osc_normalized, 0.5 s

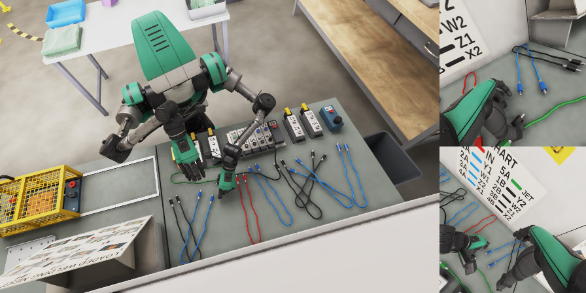R 549 -58 290, 0 0 -100, 100 0 0, 96, tips 15 -12 123, 21 106 124, 4 106 125, -13 107 122, -28 104 102. L 591 -15 16, -13 -32 -94, -93 38 0, 44, tips 15 -6 120, 15 -87 121, 7 -44 75, -10 -40 66, -22 -39 60. Base. Camera 883 -40 992, -45 11 -89, 41 91 -9

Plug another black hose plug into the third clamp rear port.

[0.000, 0.000, 0.000, 0.000, 0.000, 0.000, -1.00, 0.000, 0.000, 0.000, 0.000, 0.000, 0.000, 0.000, 0.000, 0.000, 0.000, 0.000, 0.000, 0.000, 0.000, 0.000, -0.066, 0.016, -0.008, 0.000, 0.000, 0.000, 0.11, -0.003, -0.010, 0.001, 0.000, 0.000, 0.000, 0.000, 0.000, 0.000, 0.000, 0.000, 0.000, 0.000, 0.000, 0.000, 0.000, 0.000, 0.000]
